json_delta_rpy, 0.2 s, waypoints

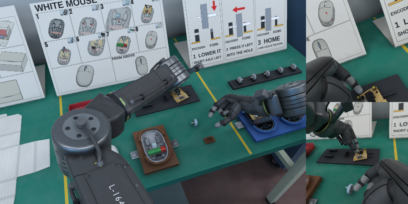R 415 -96 66, 6 75 -66, 96 -23 -17, 18, tips 13 18 104, 13 61 105, 5 36 62, -9 34 55, -18 33 50. L 600 -80 31, -4 -33 -94, -100 0 5, 5, tips 12 -27 104, 13 -52 105, 6 -36 63, -8 -34 55, -18 -33 50. Camera 123 236 596, 60 -30 -74, -47 -88 -3

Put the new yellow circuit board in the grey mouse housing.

{"right": {"position": {"x": 0.1, "y": 0.0, "z": 0.0}, "rotation": {"roll": -0.1, "pitch": 0.0, "yaw": 0.0}, "thumb": {"thumb_x": 0.0, "thumb_y": 0.1, "thumb_z": 0.0}, "index": {"index_x": -0.1, "index_y": -0.2, "index_z": 0.0}, "middle": {"middle_x": -0.1, "middle_y": 0.2, "middle_z": -0.4}, "ring": {"ring_x": 0.0, "ring_y": 0.1, "ring_z": 0.1}, "little": {"little_x": 0.2, "little_y": 0.0, "little_z": 0.0}}, "left": {"position": {"x": 0.5, "y": -0.1, "z": -1.3}, "thumb": {"thumb_x": -0.1, "thumb_y": -0.1, "thumb_z": 0.0}, "index": {"index_x": -0.8, "index_y": 0.3, "index_z": 0.0}, "middle": {"middle_x": 0.0, "middle_y": 0.0, "middle_z": 0.1}, "ring": {"ring_x": 0.0, "ring_y": 0.0, "ring_z": -0.7}, "little": {"little_x": 0.2, "little_y": 0.0, "little_z": -0.7}}}
